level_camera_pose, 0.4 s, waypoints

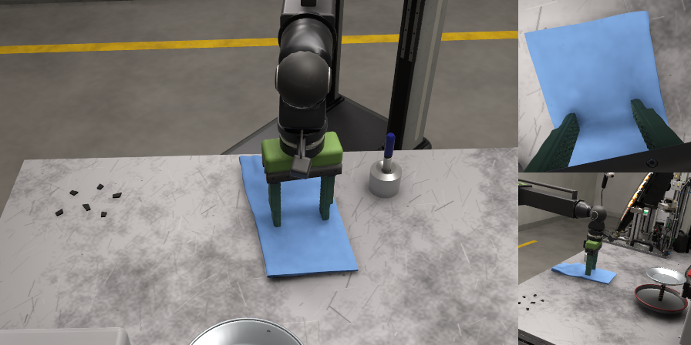R 40 731 691, -1 100 0, -99 0 -15, 66. Camera 756, -2 68 73, 100 4 0
R510683423499600500401500485066

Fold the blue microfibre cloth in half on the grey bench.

R510685423
